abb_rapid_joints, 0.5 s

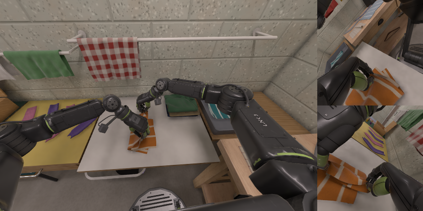R joints 83 20 -94 71 108 -46 -36, 553 18 99, 2 5 -100, 22 97 6, 0, tips 17 44 122, 21 57 125, 4 54 124, -13 52 121, -28 54 110. L joints 73 36 -84 103 104 -65 -54, 388 42 96, 2 0 -100, 38 92 1, 0, tips 16 -43 122, 20 -58 125, 4 -58 125, -13 -53 122, -27 -56 109. Torso joints 437. Base. Head -8 45. Camera 105 -11 588, 70 -10 -71, -14 -99 0
T_ROB_R: MoveAbsJ [82.8,20.5,-94.4,71.2,108.3,-46.1,-36.5], vmax, fine, tool0;
T_ROB_R: g_MoveTo 0.0;
T_ROB_R: Set_thumb [16.7,43.6,121.7];
T_ROB_R: Set_index [20.9,57.2,124.9];
T_ROB_R: Set_middle [4.2,54.4,123.9];
T_ROB_R: Set_ring [-12.6,52.2,121.4];
T_ROB_R: Set_little [-27.9,53.9,109.5];
T_ROB_L: MoveAbsJ [73.4,36.4,-83.6,102.9,103.9,-64.8,-53.7], vmax, fine, tool0;
T_ROB_L: g_MoveTo 0.0;
T_ROB_L: Set_thumb [16.1,-43.4,121.8];
T_ROB_L: Set_index [20.3,-58.2,125.0];
T_ROB_L: Set_middle [4.0,-57.7,124.7];
T_ROB_L: Set_ring [-12.6,-53.1,121.8];
T_ROB_L: Set_little [-27.5,-55.6,109.3];
Set_torso [436.7];
Set_base [0.0,0.0,0.0];
Set_head [-8.0,45.0];

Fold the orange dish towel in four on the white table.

T_ROB_R: MoveAbsJ [78.9,27.0,-92.3,73.5,109.3,-47.8,-43.9], vmax, fine, tool0;
T_ROB_R: Set_thumb [17.4,55.0,116.8];
T_ROB_R: Set_index [20.3,47.0,120.9];
T_ROB_R: Set_middle [4.3,52.2,122.8];
T_ROB_R: Set_ring [-12.6,52.7,121.4];
T_ROB_R: Set_little [-28.0,53.9,109.5];
T_ROB_L: MoveAbsJ [71.5,28.5,-85.7,99.5,99.6,-61.6,-52.3], vmax, fine, tool0;
T_ROB_L: Set_thumb [17.1,-54.8,117.1];
T_ROB_L: Set_index [20.5,-48.6,121.7];
T_ROB_L: Set_middle [4.3,-54.0,122.8];
T_ROB_L: Set_ring [-12.6,-53.4,121.8];
T_ROB_L: Set_little [-27.4,-56.0,109.3];
Set_torso [435.7];
Set_base [0.0,-0.1,0.0];
Set_head [-8.1,45.0];
